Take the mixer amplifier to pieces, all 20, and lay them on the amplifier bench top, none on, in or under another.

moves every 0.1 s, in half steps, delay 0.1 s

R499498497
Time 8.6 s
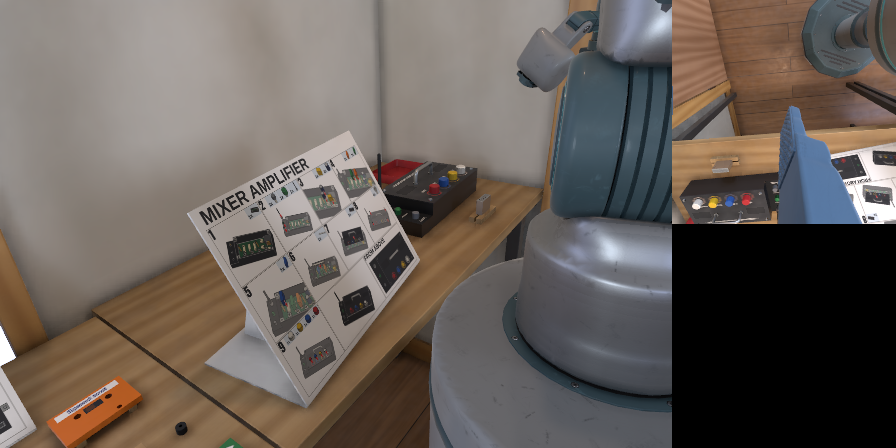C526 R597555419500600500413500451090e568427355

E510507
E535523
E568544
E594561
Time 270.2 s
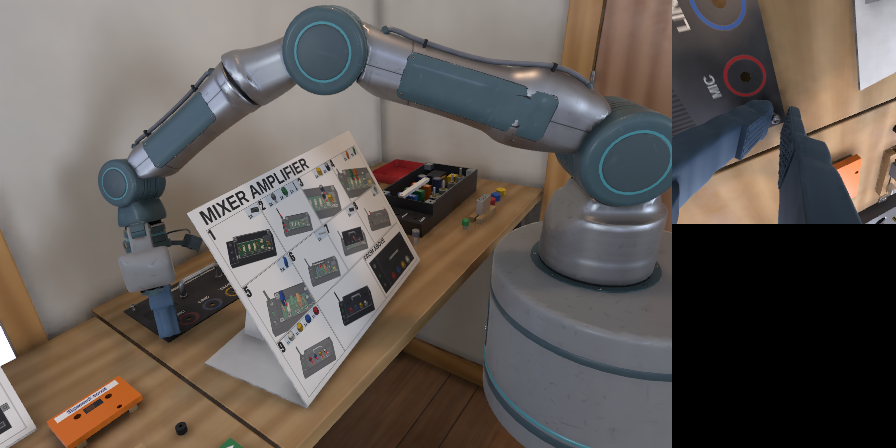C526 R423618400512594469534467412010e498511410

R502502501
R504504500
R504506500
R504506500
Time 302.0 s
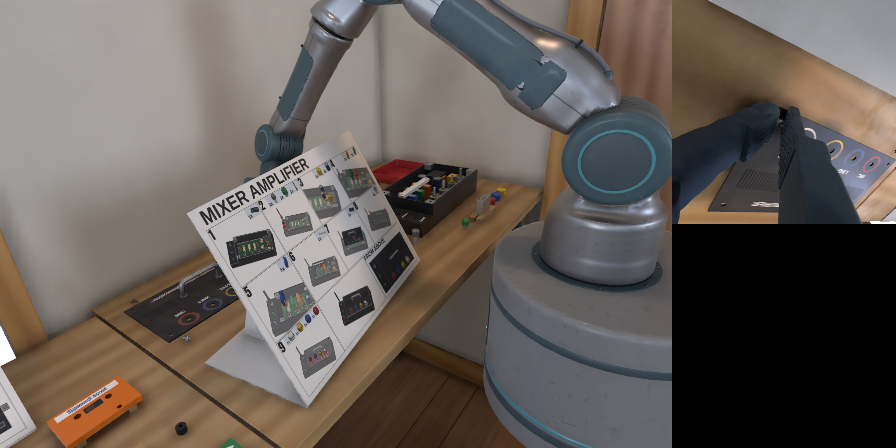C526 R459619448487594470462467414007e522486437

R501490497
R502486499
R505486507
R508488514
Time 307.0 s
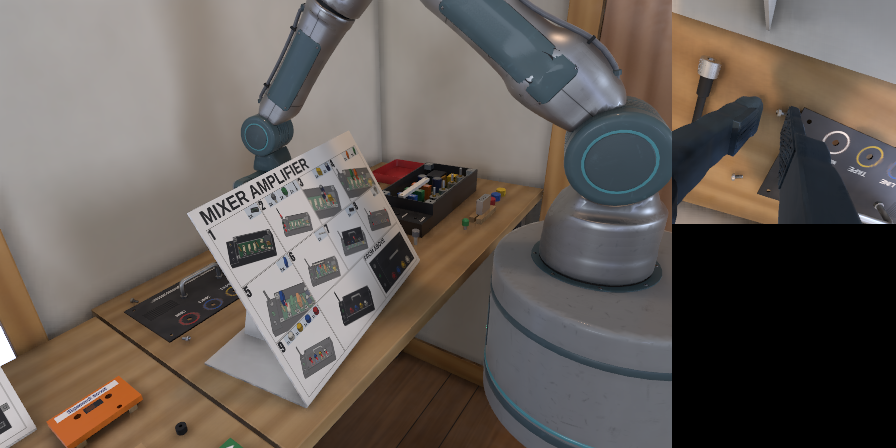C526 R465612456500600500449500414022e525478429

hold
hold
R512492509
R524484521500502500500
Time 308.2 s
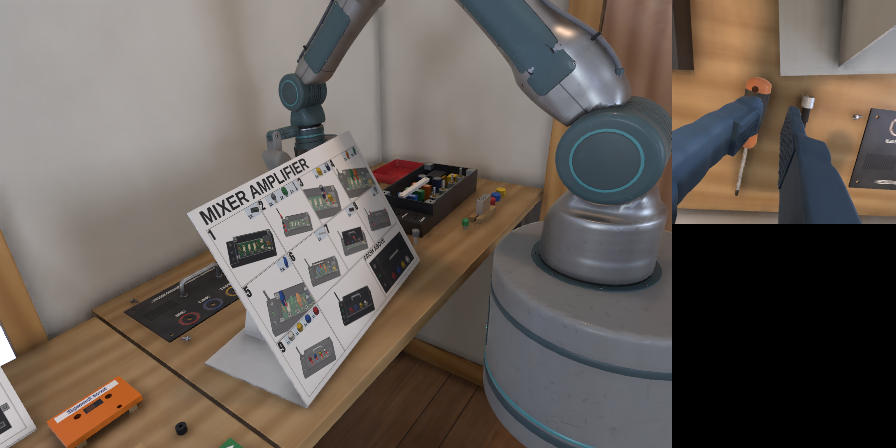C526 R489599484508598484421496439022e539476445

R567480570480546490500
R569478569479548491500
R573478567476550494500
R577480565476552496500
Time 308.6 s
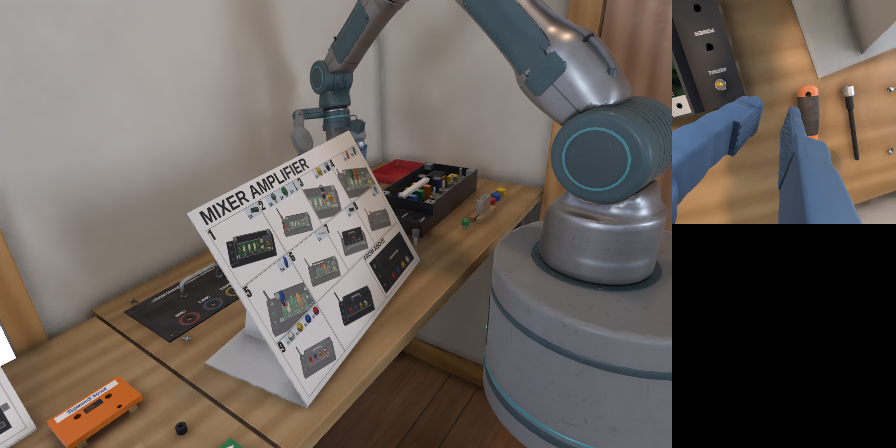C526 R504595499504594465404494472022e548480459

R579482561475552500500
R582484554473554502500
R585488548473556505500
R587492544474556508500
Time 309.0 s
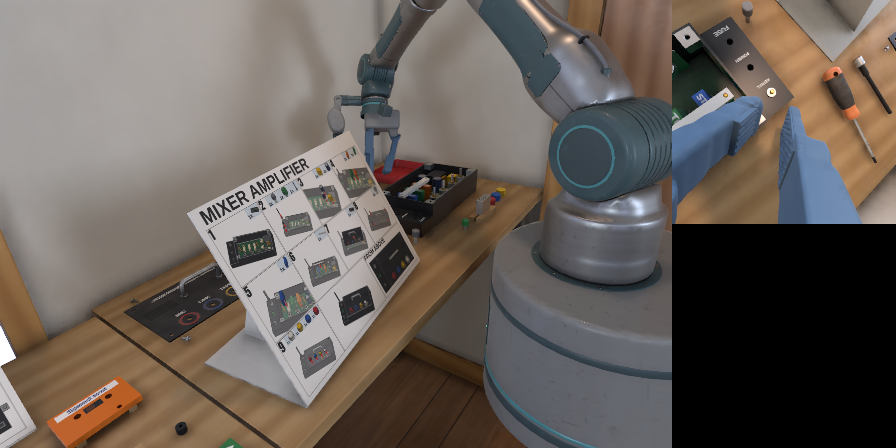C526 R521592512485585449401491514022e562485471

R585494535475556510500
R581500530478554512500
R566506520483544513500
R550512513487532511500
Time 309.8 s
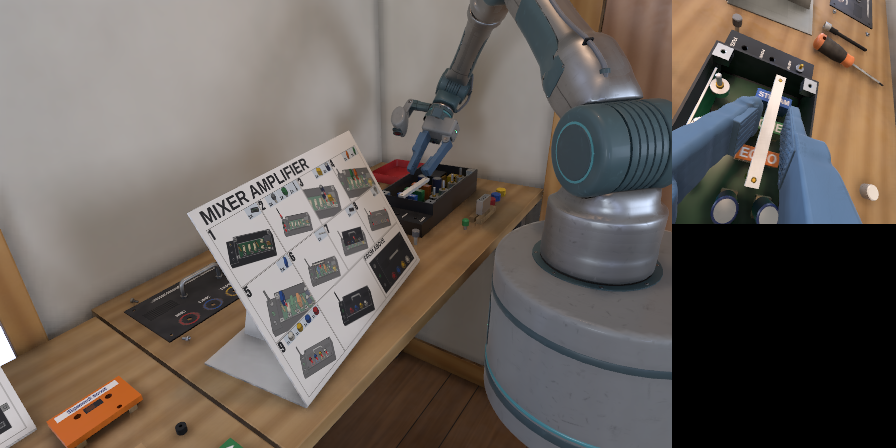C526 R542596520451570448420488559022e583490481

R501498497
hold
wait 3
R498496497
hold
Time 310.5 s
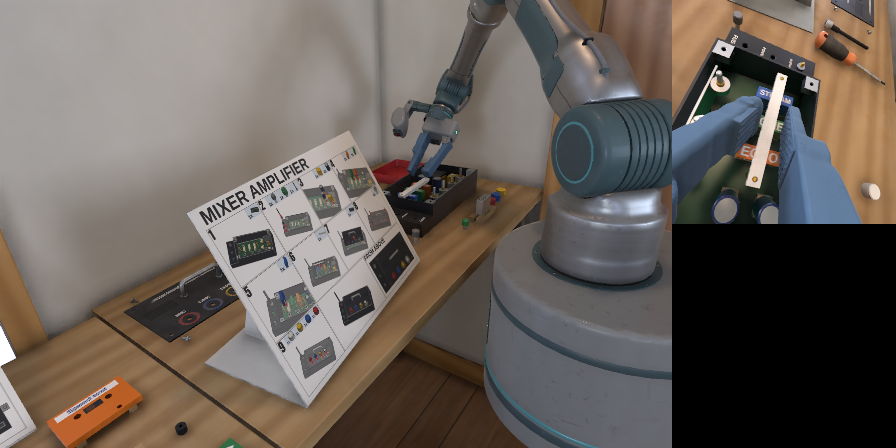C526 R542597520451570448420488559022e582490481

R500498496
hold
hold
R501510497
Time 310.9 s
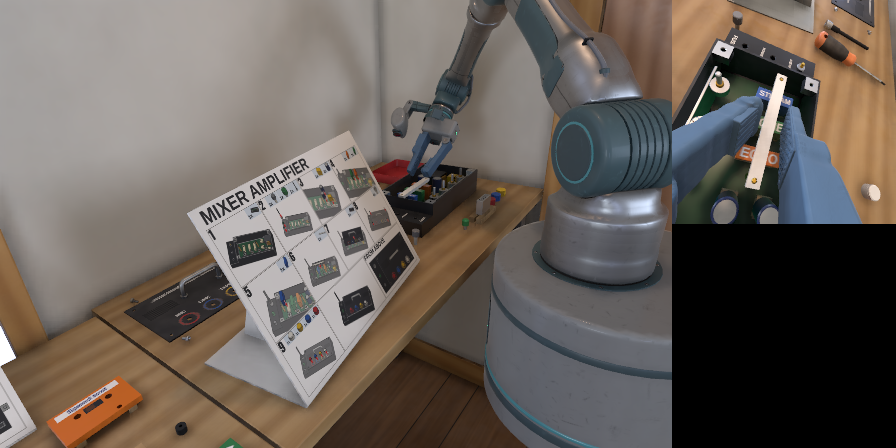C526 R542597520451570448420488559022e582490481

R501524497
R501530497
R499526498
R499520498
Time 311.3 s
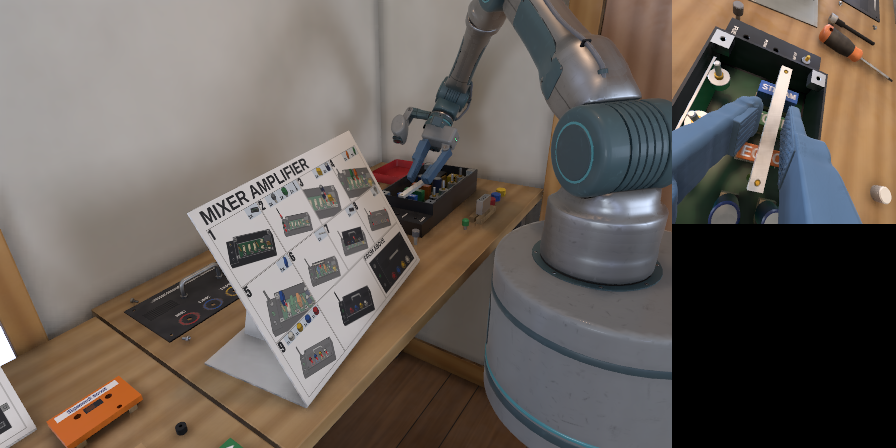C526 R542603520451570448420488559022e582493483

R499514498
R501508497
R501504497
hold
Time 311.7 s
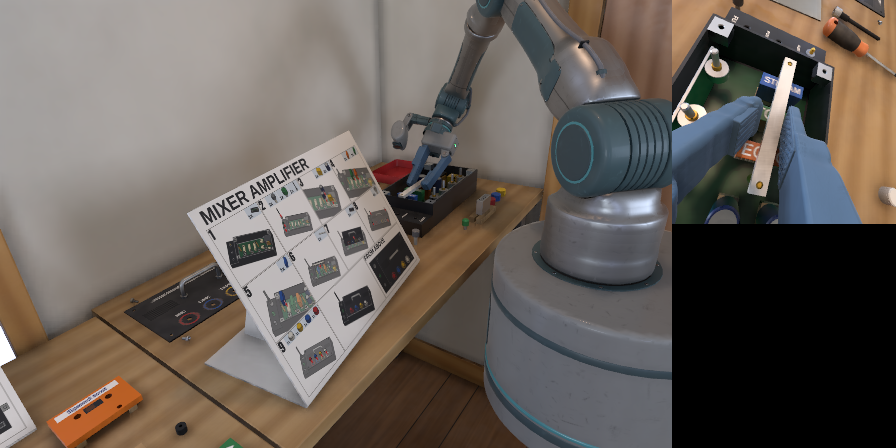C526 R542605520451570448420488559022e582495484

R501500497500502500478
hold
R501498497500500500500
hold
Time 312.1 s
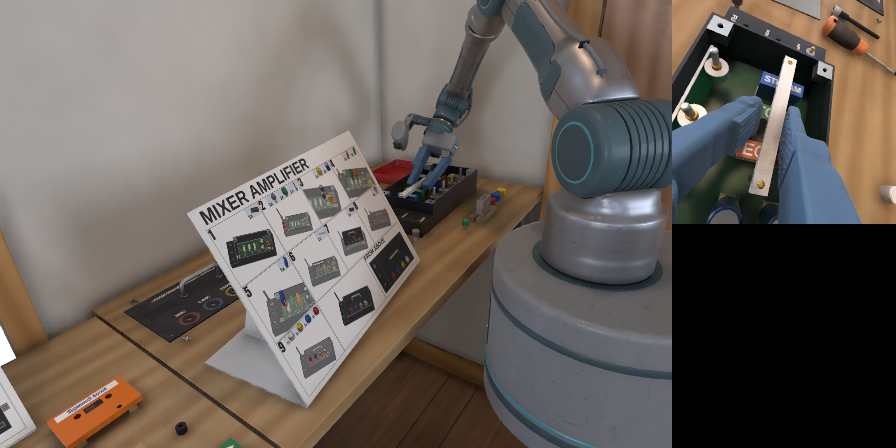C526 R542605520451570449421488560022e582495484

hold
hold
hold
hold
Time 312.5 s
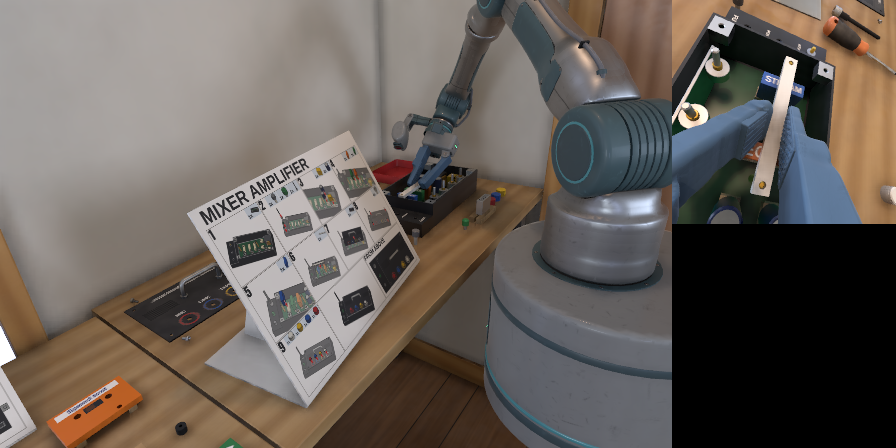C526 R542605520451570449421488560013e582495484

hold
R501494497
R501490497
R501486497
R501480497
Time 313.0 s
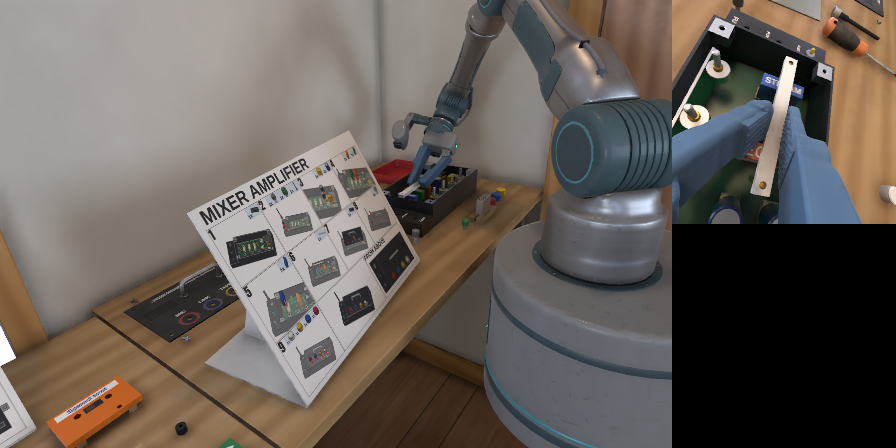C526 R542604520451570449421488560013e582494484

R501470497
R501464497
R501474497
hold
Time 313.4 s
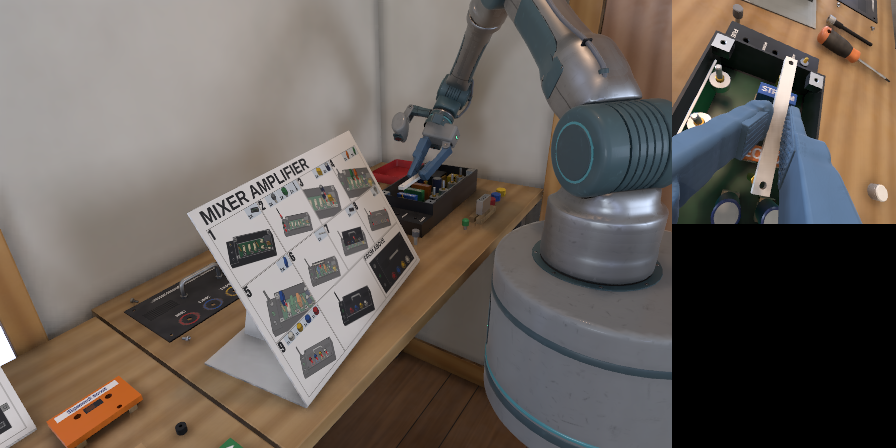C526 R542599520451570449421488560013e583491481

hold
hold
R502480487500502500500
R505466476500506500500
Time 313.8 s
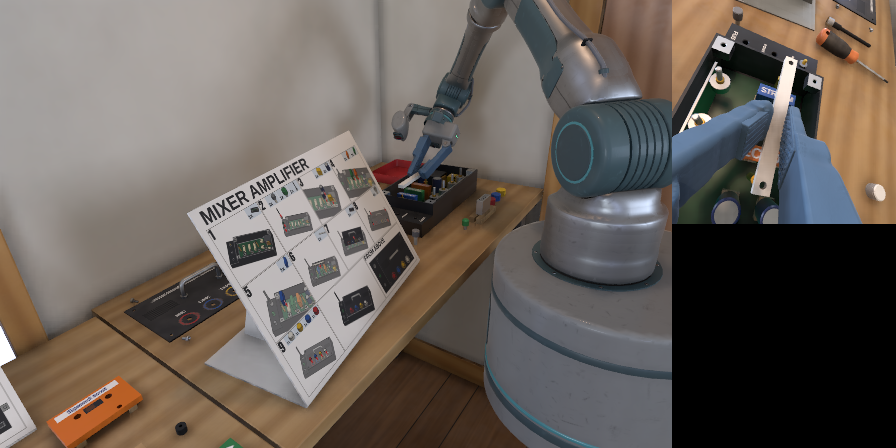C526 R542598519450570449421488560013e583490481

R514466452500514500500
R523478430498522501500
R528490415498526504500
R528500409497526502500
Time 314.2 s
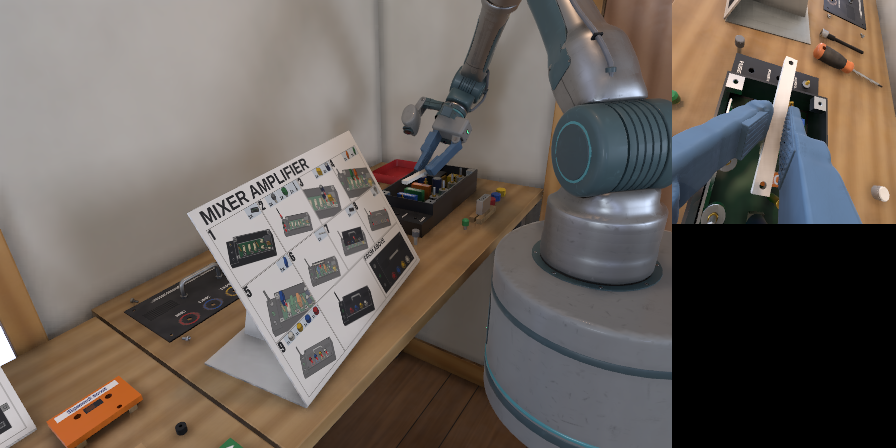C526 R546593506442569456431487571013e588478471

R525510406497526502500
R525518404498526501500
R524524401499526501500
R524532404496526502500
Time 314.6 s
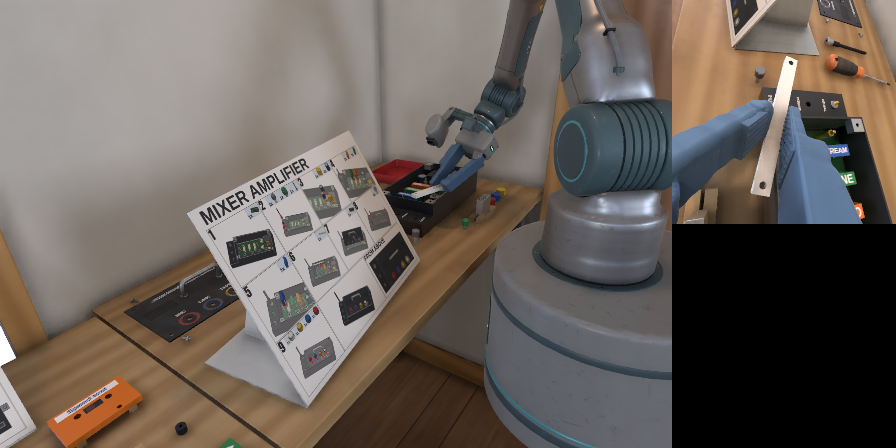C526 R552597486433567468447487584013e594469462

R524542413496526502500
R522552424499522502500
R517554444500516500500
R511552464498510499500
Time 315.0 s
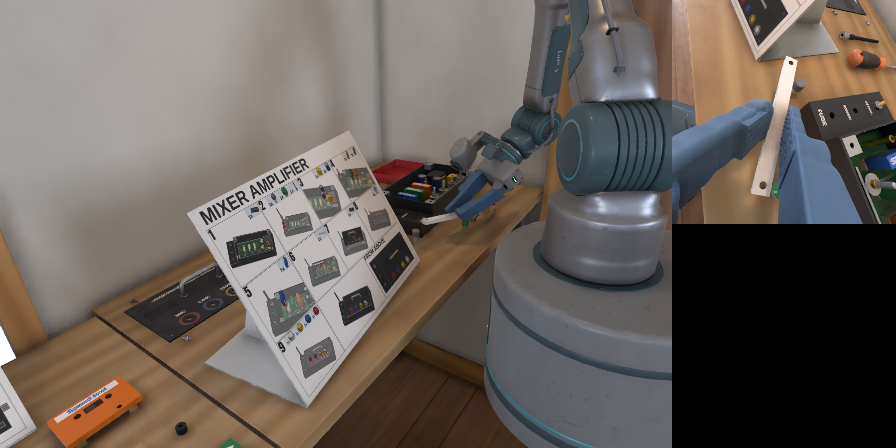C526 R556608470427565479462487592013e601472465

R507542481
R503530490
R500520496
R499514497
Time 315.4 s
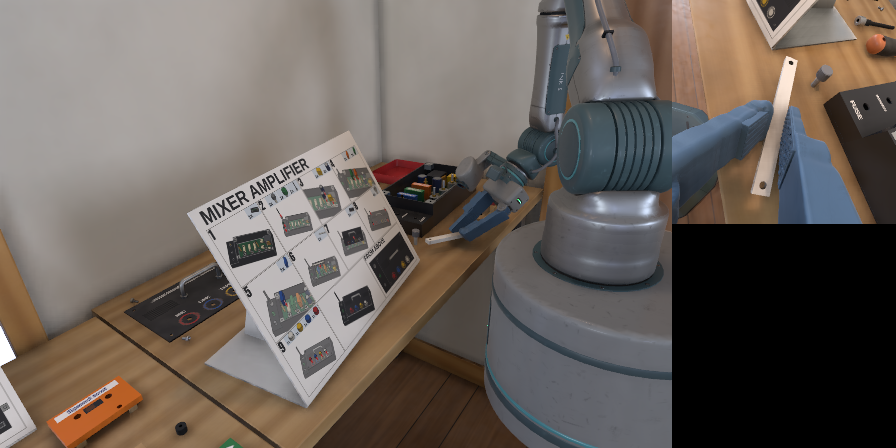C526 R557615468427566480464488592013e603479471

R498508499
R498502499502500501514
R499500497502500501513
hold
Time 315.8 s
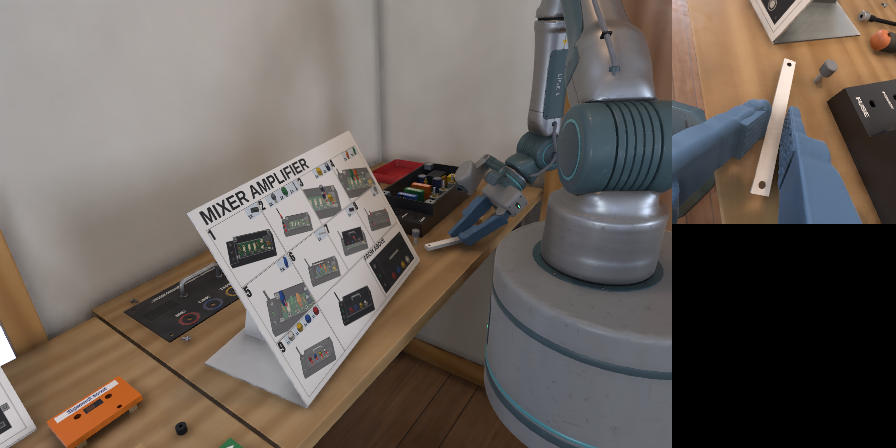C526 R556617468427566480464487592027e603480473

R501498498
hold
hold
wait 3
R498482499
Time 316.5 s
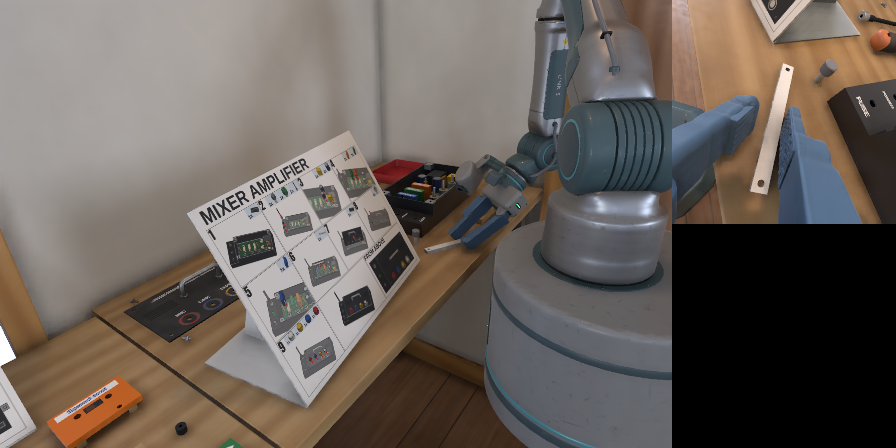C526 R557617468427566480464488592026e603480473

R497466501500500500532
R500444504500498496500
R499430513502496492500
R492428539505490482500
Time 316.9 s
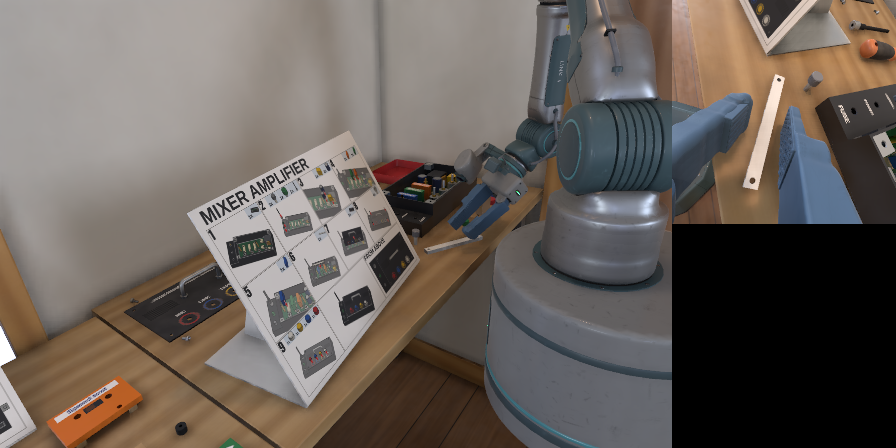C526 R556606470429568480462488592055e600470462

R483440566509484473500
R477454588511478465500
R477466599515478464500
R478474603518478464500
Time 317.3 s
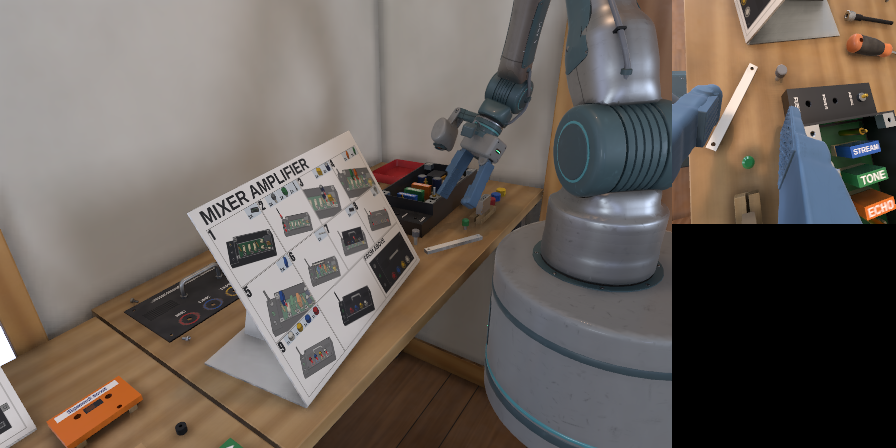C526 R552596488451584477447492585058e588462452

R480482603520478465500
R477488603522476464500
R478494603523476465500
R478500601526476467500
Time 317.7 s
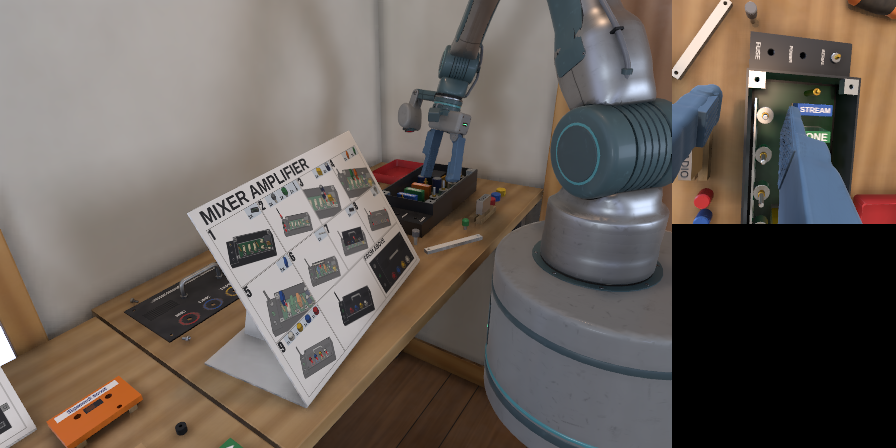C526 R547594510479596484431497573058e578465455

R479506597526476470500
R482514580523480475500
R489522557518484481500
R496526529511492491500
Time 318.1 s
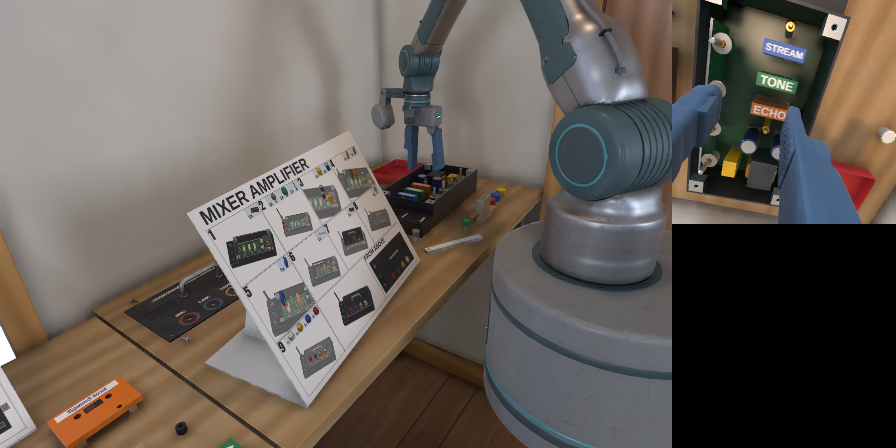C526 R543597528499600498421501561058e570471461

R500526510506498498500
R502516499
hold
hold
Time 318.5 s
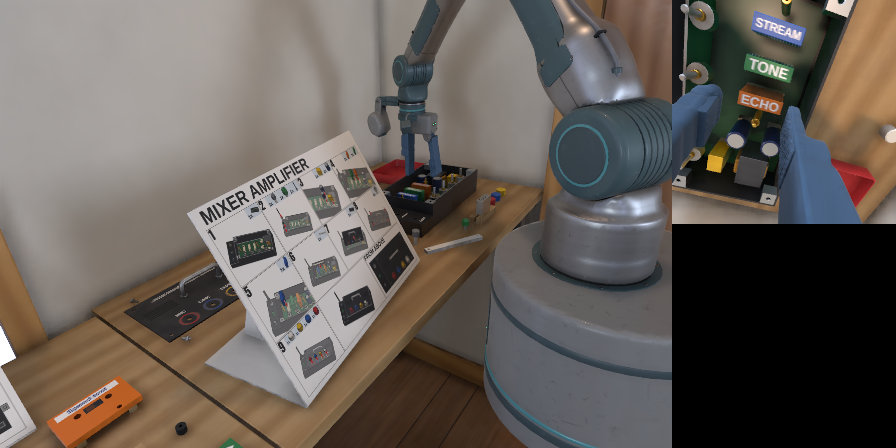C526 R543600530500600500420500560058e568473462

hold
R503520498
R503542498
R502544499
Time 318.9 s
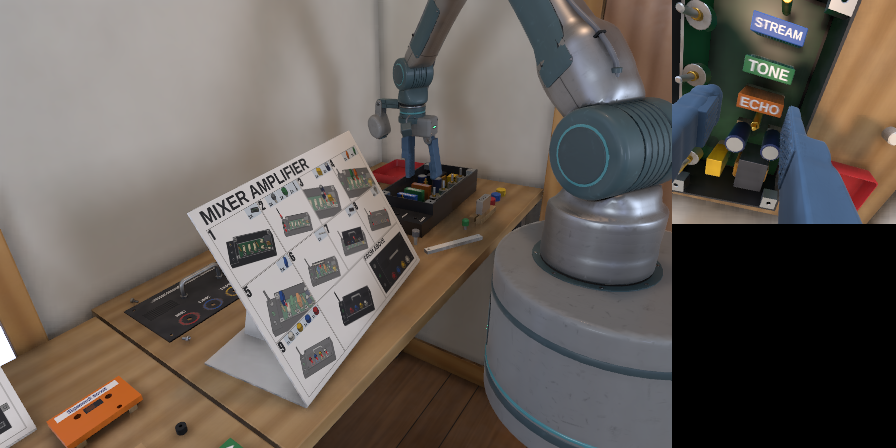C526 R543605530500600500420500560058e568475465

R500532497
R501520494
R501514494
R500508497
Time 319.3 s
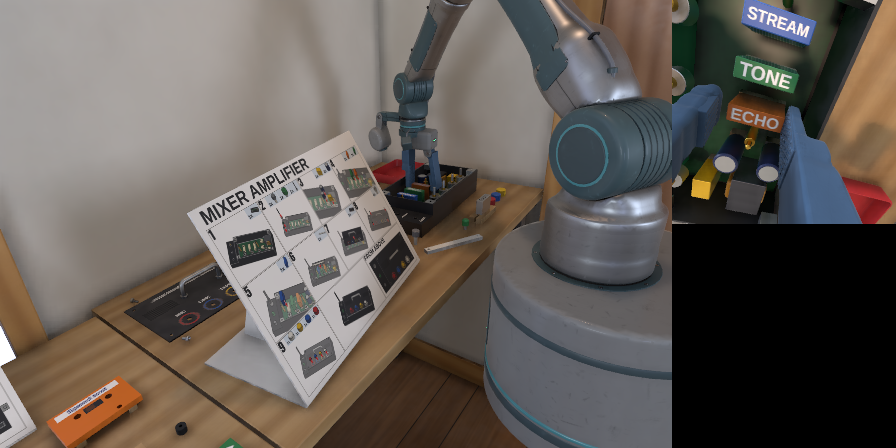C526 R543611530500600500420500560058e567478467

R500504497
hold
R502498496
R502498496500498500460
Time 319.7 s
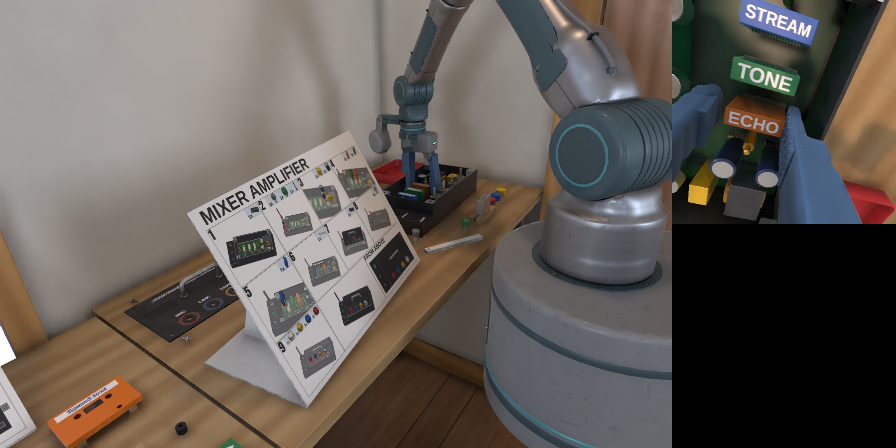C526 R544612530500600500420500560058e567479467

R500498497500498500460
R500496497500500500460
R500496497500500500460
R499496498500500500490
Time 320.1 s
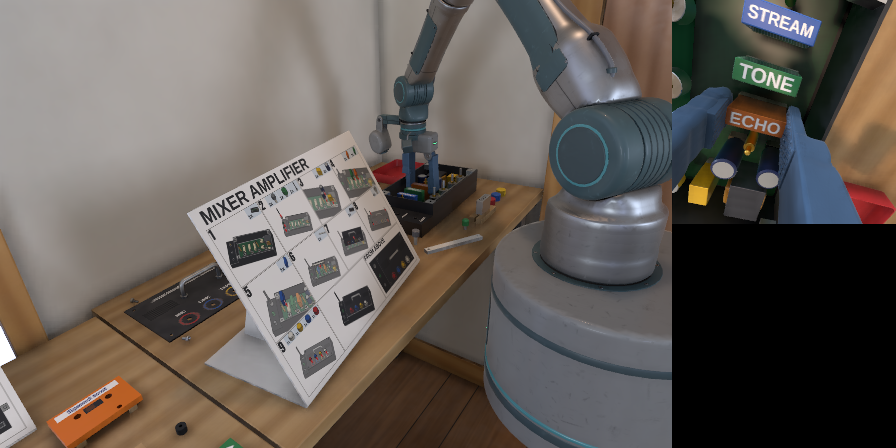C526 R544612529500600500420500560049e567479467

R499496498500500500490
R499496498500500500490
R500494497
R500490497
R500484497
R499476496
R500468497
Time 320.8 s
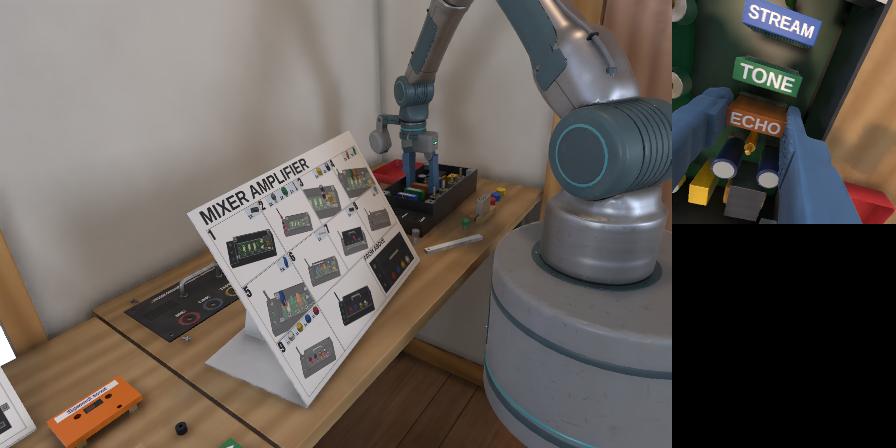C526 R544611529499600500420500560049e567478466

R500462497
R499462498
R499458498
R499452498
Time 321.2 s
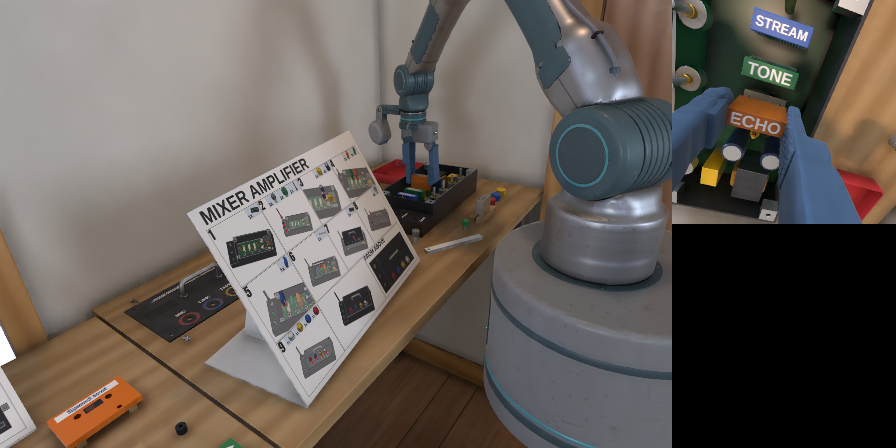C526 R543604529500600500420500560049e568474463

R500450497
R500468497
hold
R500498497
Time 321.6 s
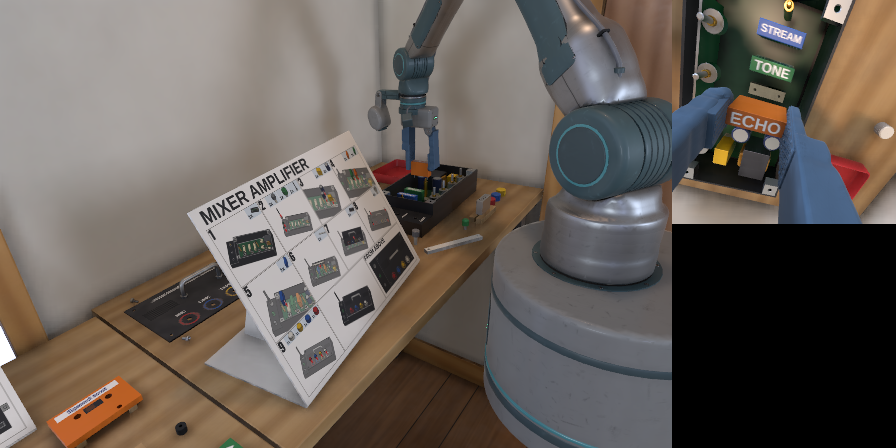C526 R543596529500600500420500560049e569471460

hold
hold
hold
R490482497497500502500
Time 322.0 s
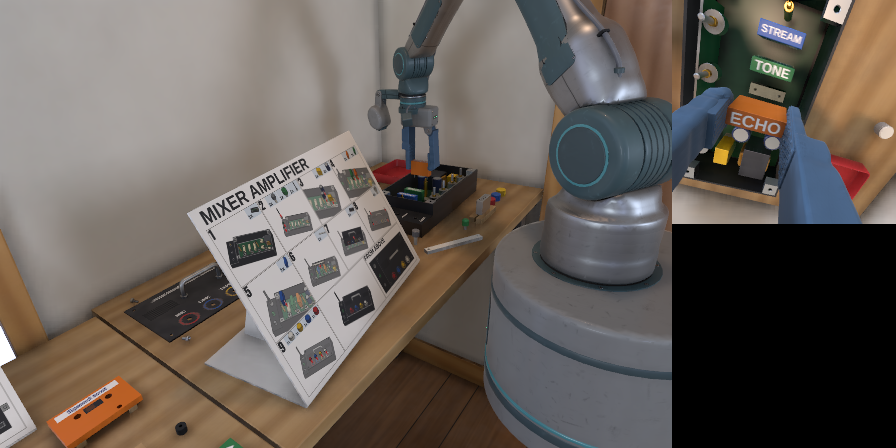C526 R543596529500600500420500560049e569471460

R475470493490502507500
R442470483476502518500
R412482476462502529500
R394496473455502534500
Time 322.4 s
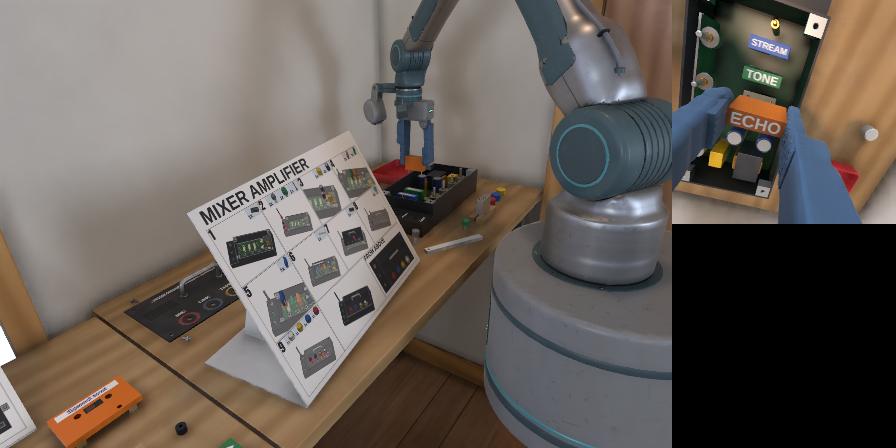C526 R535591527491599488420501561049e568475464

R388508472454502538500
R388520470454502538500
R392532472457502536500
R402548475460502534500
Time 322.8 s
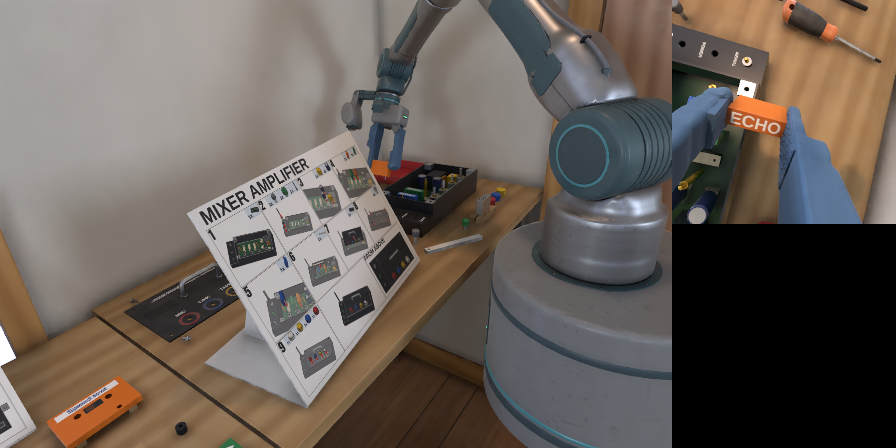C526 R512594522468584457421501561049e561492476

R419560478465504530500
R449564487476504521500
R477558493489502512507
R495544497
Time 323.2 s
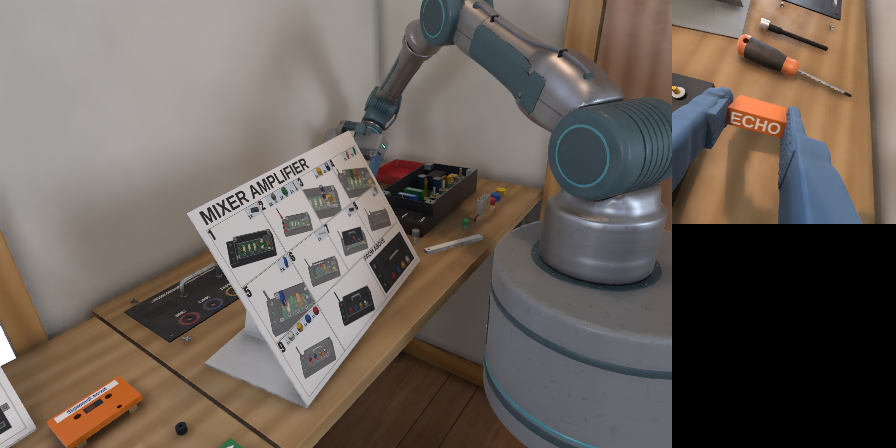C526 R497607519454566441422501562049e557510485

R502532496
R502524496
R500520497
R500514500
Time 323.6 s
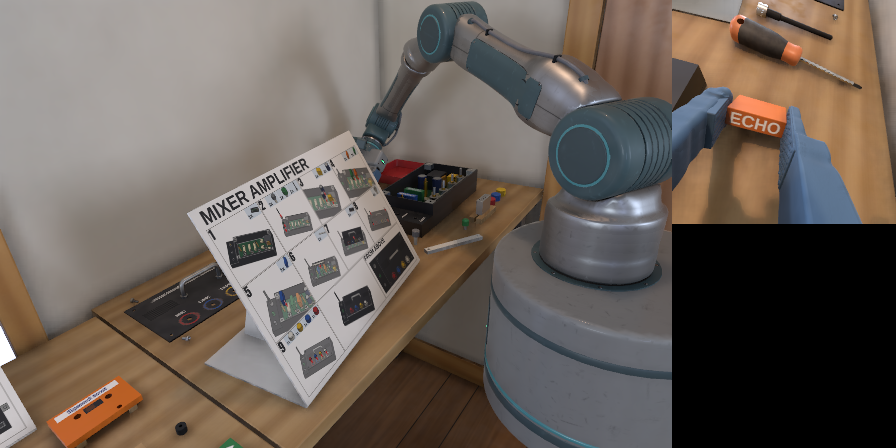C526 R497614519453566441422500562049e556515487

R500508500
R500504497
R500502497502500499515
R500502497502500499512
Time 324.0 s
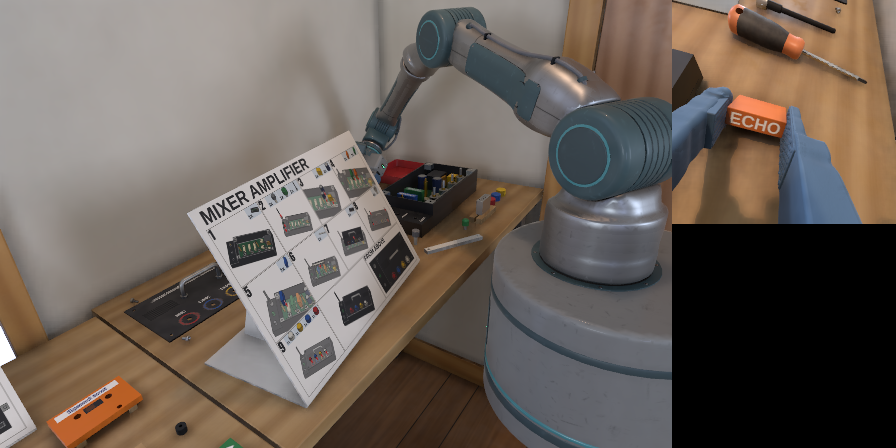C526 R497616519453566441422500562049e556516487

hold
hold
hold
hold
